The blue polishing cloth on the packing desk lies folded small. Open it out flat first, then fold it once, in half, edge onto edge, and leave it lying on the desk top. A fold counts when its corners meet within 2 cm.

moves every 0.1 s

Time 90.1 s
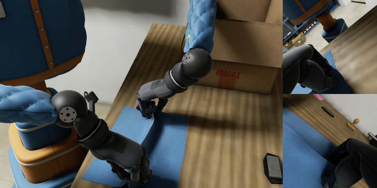C538 R495633347504600499597496474025t517526623i525567624m506567625r487540566e394565347 L509633399500600500597500476000t516465624i524449625m506448625r486457556e538546454

Rt500503501i500496500m500495500
Rt500503500i500496500m500495500
R499501500t500504500i500496500m500495500
Rt500505500i500496500m500495500
Ri500495500m500495500
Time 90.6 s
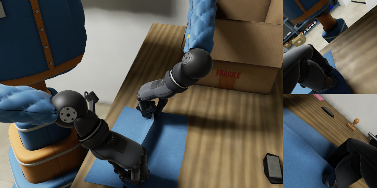C538 R495633347504600499597496474013t516531623i525561625m506559625r487540566e394565347 L509633399500600500597500476000t516465624i524449625m506448625r486457556e538546454

R498502501t500504500i500495500m500494500
Rt500505500i500495500m500494500
Ri500495500m500494500
R498501500t501505500i500495500m500494499
Rt501506500i499494500m500493499
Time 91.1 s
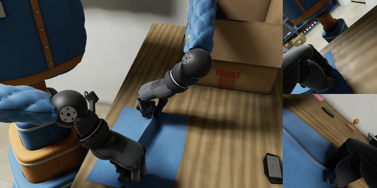C538 R495633347504600499597496474004t516534624i524555625m506552626r487540566e394565347 L509633399500600500597500476000t516465624i524449625m506448625r486457556e538546454

R498502500t501502499i499493499
Rt501504499m500497499
R497502501500500500500t502517495i499491497m500492496r500500499
Rt503529490i499487495m500488493r500500497
R497502500t505536484i499482492m500484490
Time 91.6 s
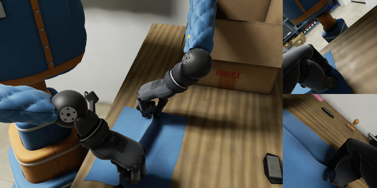C538 R495633347505600499597495475000t516536624i524552626m506550625r487540565e394565347 L509633399500600500597500476000t516465624i524449625m506448625r486457556e538546454

Rr500500497
R497502500m500484490r500500497
hold
R497503500r500500497
hold
Rr500501497
hold
Rr500501498
